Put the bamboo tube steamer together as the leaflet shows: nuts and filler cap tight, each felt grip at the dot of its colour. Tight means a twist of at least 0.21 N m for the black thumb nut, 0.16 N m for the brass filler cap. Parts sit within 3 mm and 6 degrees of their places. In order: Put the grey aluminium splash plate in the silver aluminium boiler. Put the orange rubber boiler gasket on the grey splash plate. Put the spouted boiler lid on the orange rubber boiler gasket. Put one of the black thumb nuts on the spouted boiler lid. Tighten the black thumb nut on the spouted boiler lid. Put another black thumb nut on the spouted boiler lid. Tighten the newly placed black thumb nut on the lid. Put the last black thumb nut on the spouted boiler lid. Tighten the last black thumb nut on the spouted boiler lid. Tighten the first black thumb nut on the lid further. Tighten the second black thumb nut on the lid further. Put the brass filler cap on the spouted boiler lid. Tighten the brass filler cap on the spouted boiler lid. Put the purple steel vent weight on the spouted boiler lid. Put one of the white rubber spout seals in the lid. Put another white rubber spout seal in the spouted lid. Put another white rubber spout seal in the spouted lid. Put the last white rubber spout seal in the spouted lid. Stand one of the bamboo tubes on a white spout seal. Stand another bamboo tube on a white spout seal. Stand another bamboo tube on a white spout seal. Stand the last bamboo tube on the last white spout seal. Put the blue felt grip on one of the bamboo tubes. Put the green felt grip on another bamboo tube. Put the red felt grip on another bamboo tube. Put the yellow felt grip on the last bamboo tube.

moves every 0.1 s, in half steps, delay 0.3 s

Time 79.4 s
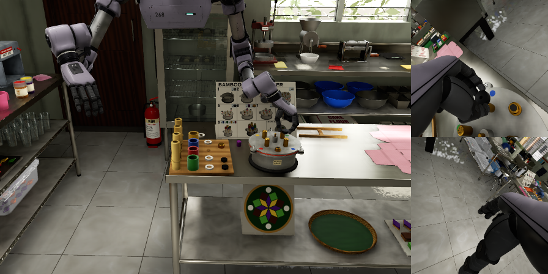C525 R408598514500600500569500427096t515488623i526605624m505606625r484606622l460602603e374591598 L586655597499600500402499519023t515472624i522433625m505434625r488457556l472460551e544595681

L536508492500460500500t501493498i500504499
L534512491502462501500t501492498i500505499
L534518491503460499500
L529528493501460498500
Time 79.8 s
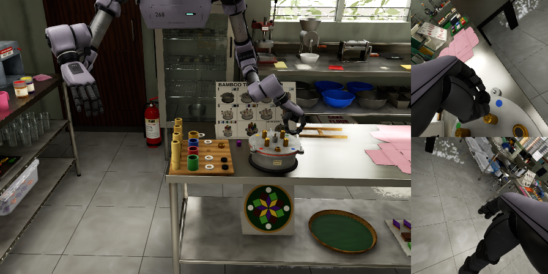C525 R408598514500600500569500427096t515488623i526605624m505606625r484606622l460602603e374591598 L593656596500600499400500494023t515472624i522433625m505434625r488457556l472460551e548597674

L523534494500462500500t501491498
L514542499500472500500t501492498
L507542499500482500500t501491498
L499528502t501490497i500506498m500505498
